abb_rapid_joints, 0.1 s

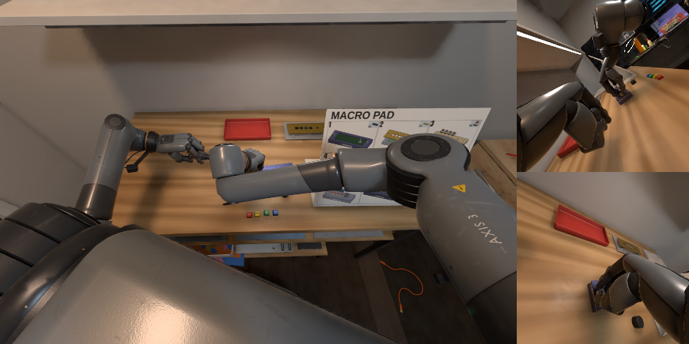R joints 83 4 -99 92 46 -86 125, 448 194 41, 0 0 -100, 99 -17 0, 8, tips 17 35 123, 25 60 125, 6 58 124, -13 40 60. L joints -13 31 29 107 102 -87 -71, 420 359 66, 25 -47 -85, -40 75 -53, 0, tips 23 -44 81, 23 -47 124, 6 -44 75, -13 -41 67. Torso joints 632. Head 22 56. Camera 116 27 594, 52 21 -83, 37 -93 0
T_ROB_R: MoveAbsJ [83.3,3.6,-99.2,91.7,45.7,-86.2,125.4], vmax, fine, tool0;
T_ROB_R: g_MoveTo 7.7;
T_ROB_R: Set_thumb [17.0,34.9,122.9];
T_ROB_R: Set_index [24.7,60.2,124.7];
T_ROB_R: Set_middle [5.6,58.0,123.8];
T_ROB_R: Set_ring [-13.3,40.3,59.9];
T_ROB_L: MoveAbsJ [-13.5,30.9,28.7,106.6,102.3,-87.3,-71.2], vmax, fine, tool0;
T_ROB_L: g_MoveTo 0.0;
T_ROB_L: Set_thumb [23.2,-44.1,80.6];
T_ROB_L: Set_index [23.5,-46.9,123.7];
T_ROB_L: Set_middle [5.6,-44.0,74.6];
T_ROB_L: Set_ring [-13.1,-40.6,66.9];
Set_torso [631.8];
Set_head [21.9,56.0];

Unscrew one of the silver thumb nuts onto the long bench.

T_ROB_R: MoveAbsJ [84.1,8.2,-101.3,96.5,41.3,-78.4,117.7], vmax, fine, tool0;
T_ROB_R: g_MoveTo 0.0;
T_ROB_R: Set_thumb [18.0,42.9,120.9];
T_ROB_R: Set_index [24.7,56.2,122.7];
T_ROB_R: Set_middle [5.6,55.5,122.7];
T_ROB_R: Set_ring [-13.3,41.3,57.9];
T_ROB_L: MoveAbsJ [-13.5,30.9,28.7,106.7,102.3,-87.3,-71.2], vmax, fine, tool0;
T_ROB_L: Set_thumb [23.4,-43.8,80.6];
T_ROB_L: Set_index [23.7,-46.3,123.5];
T_ROB_L: Set_middle [5.6,-43.6,75.2];
T_ROB_L: Set_ring [-13.2,-40.6,66.8];
